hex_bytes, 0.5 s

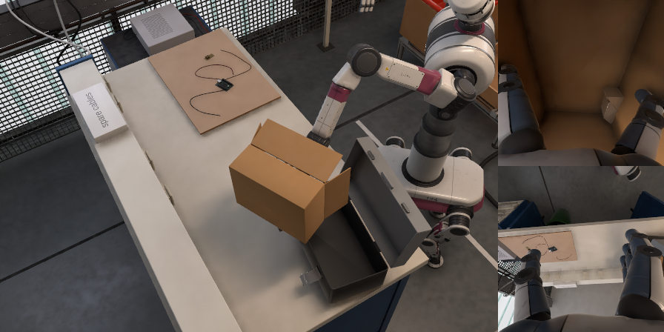R 341 1190 1719, -27 95 -15, 48 0 -88, 126, tips 0 -75 145, 23 74 147, 0 74 147, -23 74 147. L 9 1349 935, -60 2 -80, 5 100 -1, 126, tips 0 91 131, 23 -95 136, 0 -95 136, -23 -95 136. Camera 2525, -5 79 61, 100 7 0

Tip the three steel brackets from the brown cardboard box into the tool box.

80080080080080080000080080080080080080080080080080080080080180B7CFA6F760844000800800800800800800800800800800800800
